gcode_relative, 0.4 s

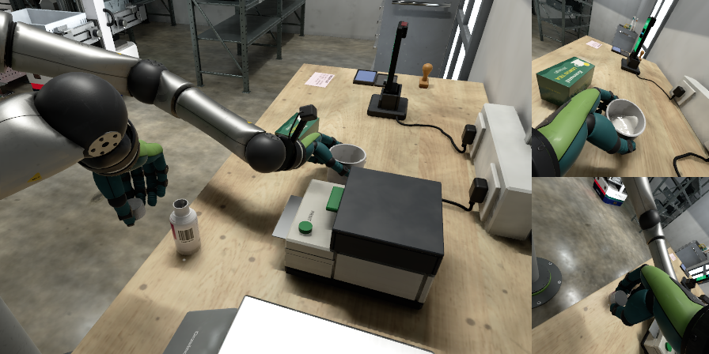R 489 91 162, 0 0 -100, -50 87 0, 21, tips 16 29 124, 20 66 126, 5 64 125, -12 60 121, -27 62 109. L 733 477 49, 80 29 -53, 34 -94 0, 75, tips 15 -4 125, 21 -95 126, 4 -94 126, -13 -92 122, -27 -92 108. Camera 804 -209 502, -28 75 -59, 94 34 -1

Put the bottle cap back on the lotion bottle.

T1 G91 G1 X0.0 Y0.0 Z0.0 A0.0 B0.0 C0.0 S5.7
T2 G91 G1 X-0.1 Y0.0 Z0.9 A0.0 B0.0 C0.0 S94.3
T2 M100 (thumb) -0.1 11.6 -0.8
T2 M100 (index) 0.1 -8.3 -1.1
T2 M100 (middle) 0.0 -6.1 0.0
T2 M100 (ring) 0.0 -8.0 0.0
T2 M100 (little) -0.5 -6.4 -2.8
